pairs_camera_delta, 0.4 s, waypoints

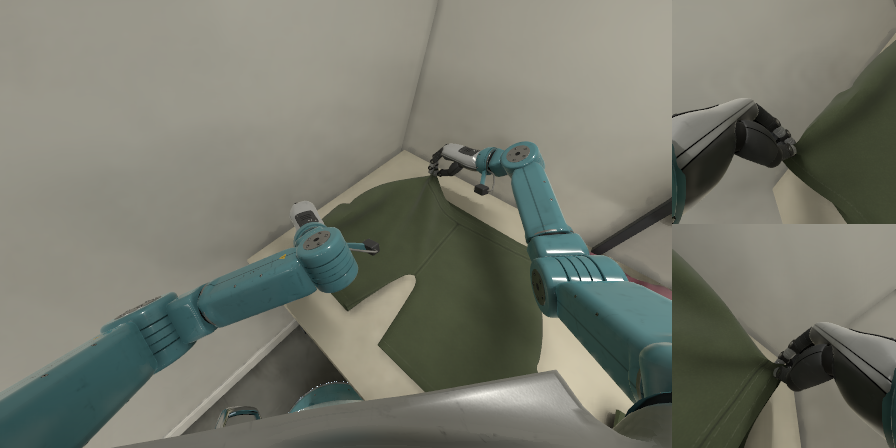R 295 -154 711, -20 30 93, -55 -82 14, 0, tips 15 44 122, 21 56 125, 4 52 123. L -66 17 540, -14 34 93, 40 88 -26, 0, tips 16 -41 123, 21 -52 125, 7 -50 124. Base. Head -8 52. Camera 556, 0 -61 -79

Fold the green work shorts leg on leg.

R: position x=+7 y=-4 z=-16 rotation rx=+6.6 ry=-6.0 rz=+2.7 thumb thumb_x=+5 thumb_y=+31 thumb_z=-18 index index_x=-2 index_y=-25 index_z=-12 middle middle_x=+1 middle_y=-9 middle_z=-5 | L: position x=+21 y=-2 z=-39 rotation rx=+3.4 ry=+3.0 rz=+5.9 thumb thumb_x=+4 thumb_y=-34 thumb_z=-19 index index_x=-2 index_y=+26 index_z=-14 middle middle_x=-2 middle_y=+9 middle_z=-5
